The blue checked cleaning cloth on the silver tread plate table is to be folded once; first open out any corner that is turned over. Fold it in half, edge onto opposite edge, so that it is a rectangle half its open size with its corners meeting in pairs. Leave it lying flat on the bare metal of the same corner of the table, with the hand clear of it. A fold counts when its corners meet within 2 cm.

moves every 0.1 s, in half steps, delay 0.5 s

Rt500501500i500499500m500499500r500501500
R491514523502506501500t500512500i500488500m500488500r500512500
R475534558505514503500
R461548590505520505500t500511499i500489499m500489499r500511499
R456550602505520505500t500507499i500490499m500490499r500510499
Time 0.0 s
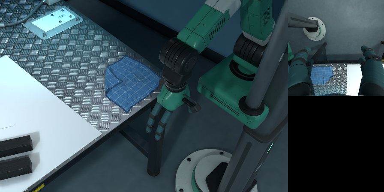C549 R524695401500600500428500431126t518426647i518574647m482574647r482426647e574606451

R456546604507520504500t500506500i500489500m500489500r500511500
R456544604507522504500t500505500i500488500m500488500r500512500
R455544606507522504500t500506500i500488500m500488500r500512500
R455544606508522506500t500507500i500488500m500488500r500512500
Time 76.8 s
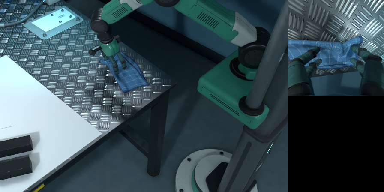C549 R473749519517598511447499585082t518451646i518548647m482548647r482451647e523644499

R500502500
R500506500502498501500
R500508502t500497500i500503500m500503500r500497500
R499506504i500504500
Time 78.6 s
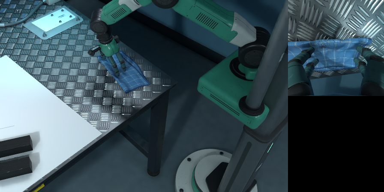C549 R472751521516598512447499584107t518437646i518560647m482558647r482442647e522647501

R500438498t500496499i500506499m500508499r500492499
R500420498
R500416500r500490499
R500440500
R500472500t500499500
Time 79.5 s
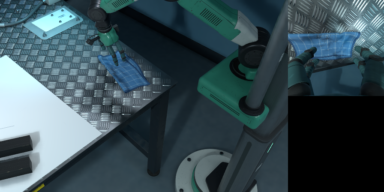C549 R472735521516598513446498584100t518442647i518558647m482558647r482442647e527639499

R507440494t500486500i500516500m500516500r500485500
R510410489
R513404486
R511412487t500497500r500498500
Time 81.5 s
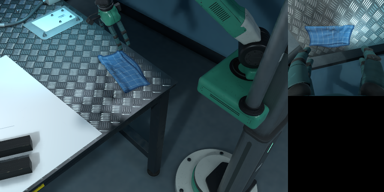C549 R475709518517598513446498584126t518426647i518574647m482574647r482426647e536627496

done
